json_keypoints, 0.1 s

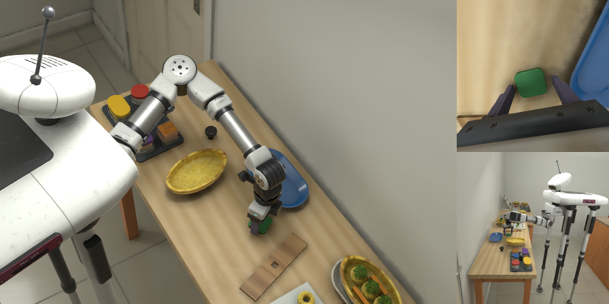R 579 -262 19, 0 0 -100, 96 27 0, 76. Base. Camera -113 -763 1418, 45 42 -79, 73 -69 5
{"arm": {"points": [578.5, -261.6, 138.8, 532.6, -274.4, 18.8, 624.7, -248.9, 18.9]}, "base": [0.0, 0.0, 0.000]}

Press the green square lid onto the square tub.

{"arm": {"points": [578.3, -261.1, 138.1, 532.4, -273.9, 18.0, 624.5, -248.4, 18.1]}, "base": [0.0, 0.1, 0.000]}
